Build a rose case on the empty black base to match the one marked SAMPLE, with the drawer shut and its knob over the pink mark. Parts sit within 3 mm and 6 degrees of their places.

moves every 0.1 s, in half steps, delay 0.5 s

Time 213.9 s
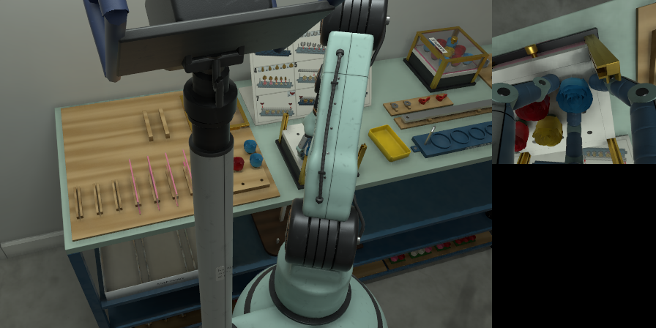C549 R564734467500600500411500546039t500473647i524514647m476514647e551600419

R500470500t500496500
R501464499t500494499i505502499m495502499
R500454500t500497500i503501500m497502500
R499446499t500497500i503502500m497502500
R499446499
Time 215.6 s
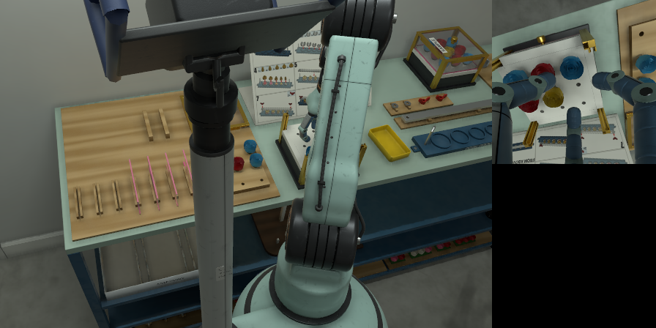C549 R561714467500600500411500546046t500469647i527516647m473516647e548591406

R403500491
R404510493
R404520493
R408530494
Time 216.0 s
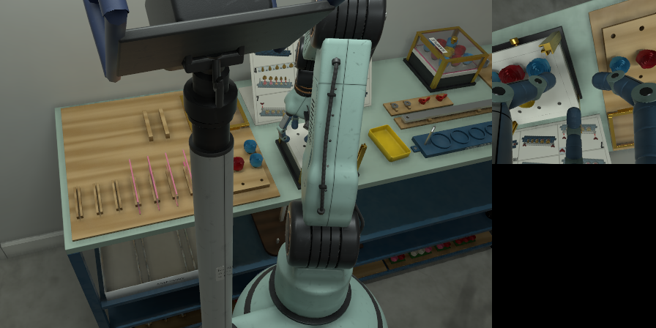C549 R544714464500600500411500546046t500469647i527516647m473516647e542589403

R413538493
R417548495
R427556494
R442562496
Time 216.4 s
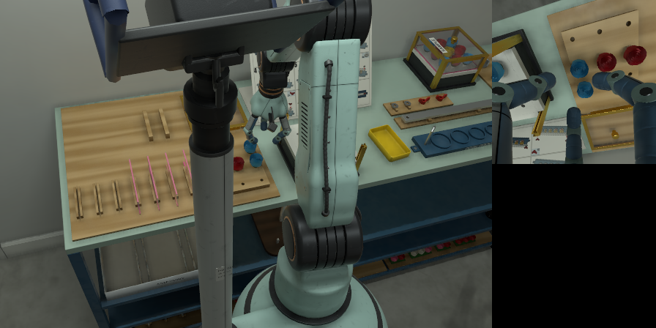C549 R526715462501600500411501546046t500469647i527516647m473516647e537590403

R459562497
R476550497
R489536499
R497518500
